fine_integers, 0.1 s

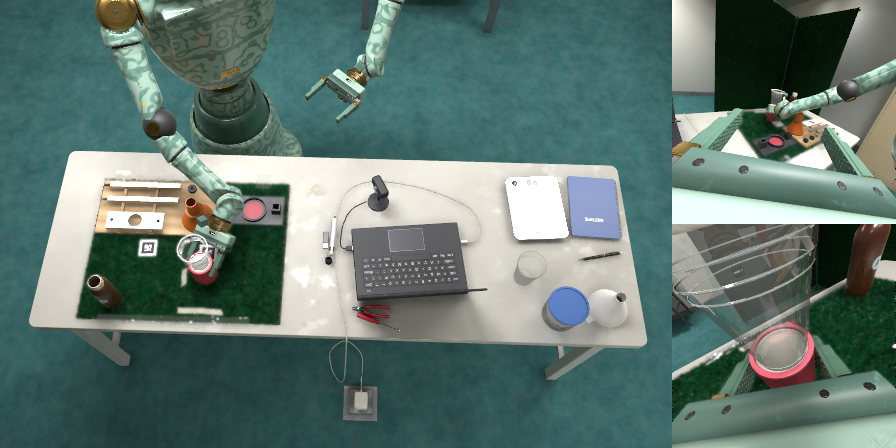R 635 -314 64, 56 -72 -41, -79 -61 -1, 71. L 409 196 255, 37 -93 2, -93 -37 1, 110. Base. Camera 1413 -251 1801, -38 18 -91, 44 90 0
63511,-31435,6410,20556,-10282,13471,7063,40897,19595,25522,14660,-9864,14935,11000,0,0,0

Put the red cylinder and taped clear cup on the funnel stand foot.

63429,-31236,8050,20587,-10241,13609,6071,40881,19588,25528,14662,-9866,14934,11000,4,6,0
